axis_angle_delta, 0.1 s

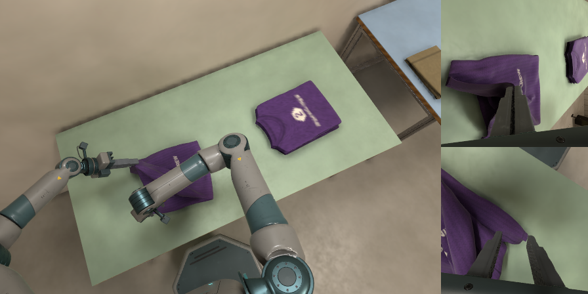R 447 65 132, 5 8 -100, -33 94 6, 45. L 663 78 161, 0 -70 -71, 0 -71 70, 3. Base. Camera 214 -159 1234, 31 -11 -94, -41 -91 -3

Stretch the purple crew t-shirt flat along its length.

right position: 0.3 0.1 -0.4; rotation: -0.28 0.24 -0.93 9.9; gripper: 5.2
left position: 2.0 -1.8 1.8; rotation: 1.00 -0.09 0.01 3.2; gripper: 0.0
base: 0.0 0.0 0.0
